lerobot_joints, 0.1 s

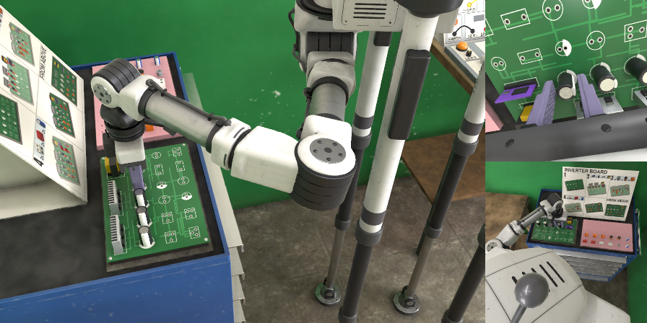R joints -93 91 81 120 -95 -97 -46, 591 229 1002, 1 0 -100, -32 95 0, 31. Torso joints 684. Base. Camera 308 914 1732, 8 -71 -70, -100 -10 -2
{"j1.pos": -92.9, "j2.pos": 91.1, "j3.pos": 81.1, "j4.pos": 119.7, "j5.pos": -95.3, "j6.pos": -96.8, "j7.pos": -46.0, "grip.pos": 28, "t1.pos": 684.4, "forward.pos": 0.0, "left.pos": 0.0, "turn_left.pos": 0.0}

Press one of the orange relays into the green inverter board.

{"j1.pos": -92.8, "j2.pos": 91.3, "j3.pos": 80.8, "j4.pos": 119.7, "j5.pos": -95.6, "j6.pos": -97.0, "j7.pos": -46.0, "grip.pos": 28, "t1.pos": 684.5, "forward.pos": -0.1, "left.pos": 0.1, "turn_left.pos": 0.0}
